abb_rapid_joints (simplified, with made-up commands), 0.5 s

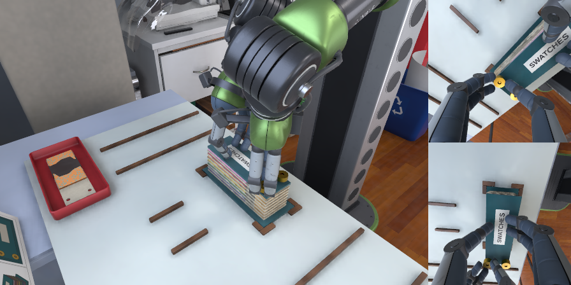R joints -46 14 60 -33 -45 -126, 463 117 100, 0 0 -100, -98 -18 0, 20, tips 0 -19 146, 12 18 147, -12 18 146. L joints 5 15 59 21 -107 33, 481 221 101, 2 1 -100, -79 -61 -2, 15, tips 0 18 146, 12 -15 147, -12 -15 146. Torso joints 815. Base. Camera 749 465 446, -46 -66 -60, -81 59 -3
T_ROB_R: MoveAbsJ [-46.3,14.5,59.7,-32.7,-44.6,-126.5], v10, fine, tool0;
T_ROB_R: g_MoveTo 19.6;
T_ROB_R: Set_thumb [0.0,-18.8,145.8];
T_ROB_R: Set_index [11.5,17.7,146.7];
T_ROB_R: Set_middle [-11.5,18.0,146.1];
T_ROB_L: MoveAbsJ [5.1,15.0,59.5,20.7,-107.4,32.8], v10, fine, tool0;
T_ROB_L: g_MoveTo 15.5;
T_ROB_L: Set_thumb [0.0,17.7,145.8];
T_ROB_L: Set_index [11.5,-15.3,146.6];
T_ROB_L: Set_middle [-11.5,-14.6,146.3];
Set_torso [815.0];
Set_base [0.0,0.0,0.0];

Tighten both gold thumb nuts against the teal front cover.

T_ROB_R: g_MoveTo 20.0;
T_ROB_R: Set_thumb [0.0,-19.5,145.8];
T_ROB_R: Set_index [11.5,18.1,147.1];
T_ROB_R: Set_middle [-11.5,18.4,146.2];
T_ROB_L: MoveAbsJ [8.9,6.6,70.6,37.9,-86.2,73.7], v150, fine, tool0;
T_ROB_L: g_MoveTo 22.5;
T_ROB_L: Set_thumb [0.0,21.1,145.6];
T_ROB_L: Set_index [11.5,-18.6,146.6];
T_ROB_L: Set_middle [-11.5,-18.4,146.2];
Set_base [-0.1,0.0,0.0];
